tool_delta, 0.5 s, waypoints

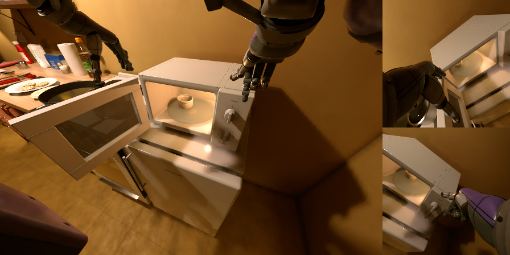R 122 137 262, 0 100 0, 39 0 92, 0, tips 52 87 90, 15 60 128, 6 44 78, -10 40 71. L -225 121 392, 0 100 0, -38 0 -92, 96, tips 15 12 123, 21 -106 124, 4 -106 125, -13 -107 122. Camera 392, 0 65 76, 100 0 0

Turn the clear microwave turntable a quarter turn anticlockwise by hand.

R529495511t472460492i502493499m500500496r500500496
